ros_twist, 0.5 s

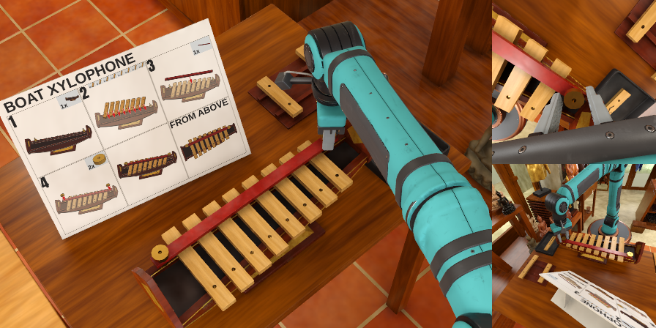R 769 -161 136, 1 0 -100, 86 -51 1, 38. Camera 160 292 1140, 52 -24 -82, -49 -87 -5

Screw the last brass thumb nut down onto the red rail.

twist: {linear: {x: -0.001, y: 0.000, z: -0.001}, angular: {x: -0.01, y: 0.00, z: 2.08}}
gripper: {position: 0.038}
